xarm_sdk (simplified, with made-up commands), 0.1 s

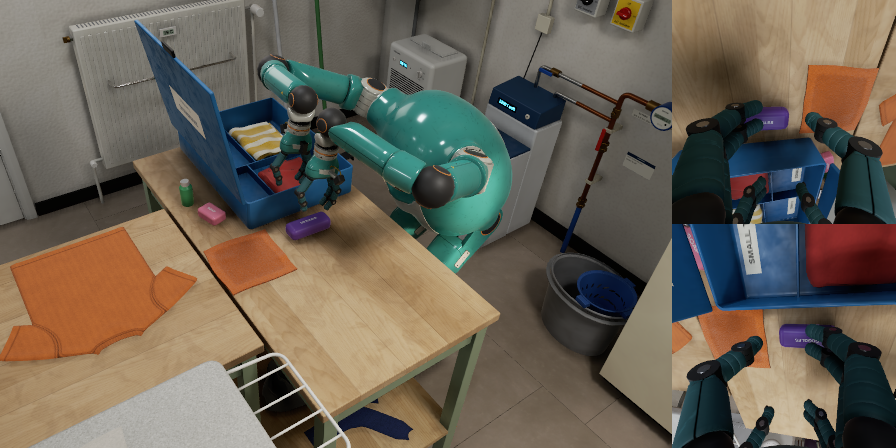R 492 -46 959, 17 -1 -99, -99 0 -17, 47, tips 0 -33 146, 12 32 147, -12 32 147. L 490 83 958, 18 0 -98, 98 0 18, 47, tips 0 33 145, 12 -31 147, -12 -31 147. Base. Camera 1140 1126 1925, -43 -63 -64, -84 54 4
right.set_servo_cartesian([492.3, -46.4, 959.2, -170.1, -0.4, -89.8])
right.set_gripper_position(318)
right.move_thumb(0.0, -32.7, 145.8)
right.move_index(11.5, 31.6, 147.2)
right.move_middle(-11.5, 31.7, 147.1)
left.set_servo_cartesian([490.3, 83.3, 957.9, 169.8, -0.1, 90.1])
left.set_gripper_position(317)
left.move_thumb(0.0, 32.8, 145.3)
left.move_index(11.5, -31.4, 146.8)
left.move_middle(-11.5, -31.3, 146.8)
base.move(0.0, 0.0, 0.0)

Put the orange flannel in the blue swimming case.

right.set_servo_cartesian([492.4, -47.2, 959.1, -170.1, -0.3, -89.8])
right.move_thumb(0.0, -32.2, 145.8)
right.move_index(11.5, 31.8, 147.2)
right.move_middle(-11.5, 32.0, 147.1)
left.set_servo_cartesian([490.4, 82.4, 957.9, 169.8, -0.2, 90.1])
left.set_gripper_position(320)
left.move_thumb(0.0, 33.0, 145.3)
left.move_index(11.5, -31.6, 146.8)
left.move_middle(-11.5, -31.6, 146.8)
base.move(5.4, 16.9, -0.1)
